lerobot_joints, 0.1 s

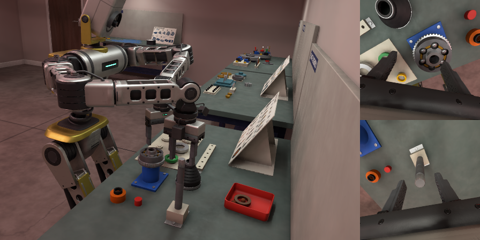R joints 93 45 -91 81 -88 91 -44, 518 -266 218, 0 0 -100, 98 -18 0, 56. L joints 99 -1 -104 89 -81 76 47, 374 -83 173, 0 0 -100, -65 -76 0, 85. Torso joints 412. Base. Camera 745 -1009 632, -29 89 -35, 94 33 7
{"right_j1.pos": 93.4, "right_j2.pos": 45.3, "right_j3.pos": -91.3, "right_j4.pos": 81.3, "right_j5.pos": -87.8, "right_j6.pos": 91.2, "right_j7.pos": -43.9, "right_grip.pos": 51, "left_j1.pos": 98.6, "left_j2.pos": -1.1, "left_j3.pos": -103.6, "left_j4.pos": 89.2, "left_j5.pos": -81.1, "left_j6.pos": 76.4, "left_j7.pos": 47.5, "left_grip.pos": 78, "t1.pos": 412.0, "forward.pos": 0.0, "left.pos": 0.0, "turn_left.pos": 0.0}

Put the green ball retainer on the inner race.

{"right_j1.pos": 93.4, "right_j2.pos": 45.3, "right_j3.pos": -91.3, "right_j4.pos": 81.3, "right_j5.pos": -87.8, "right_j6.pos": 91.2, "right_j7.pos": -43.9, "right_grip.pos": 51, "left_j1.pos": 98.6, "left_j2.pos": 7.6, "left_j3.pos": -105.2, "left_j4.pos": 98.4, "left_j5.pos": -83.6, "left_j6.pos": 74.9, "left_j7.pos": 40.6, "left_grip.pos": 78, "t1.pos": 411.9, "forward.pos": 0.0, "left.pos": 0.0, "turn_left.pos": 0.0}
